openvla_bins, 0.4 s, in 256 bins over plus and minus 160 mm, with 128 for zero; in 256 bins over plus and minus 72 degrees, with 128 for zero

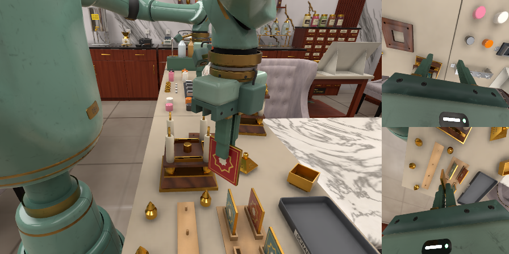R 56 36 343, -1 89 45, 74 -29 60, 4. L 33 -216 852, -1 89 45, 0 -45 89, 59. Base. Camera 386, 2 -90 -44

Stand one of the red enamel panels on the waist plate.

114 103 145 128 104 116 9 128 128 128 128 128 128 137 128 128 128
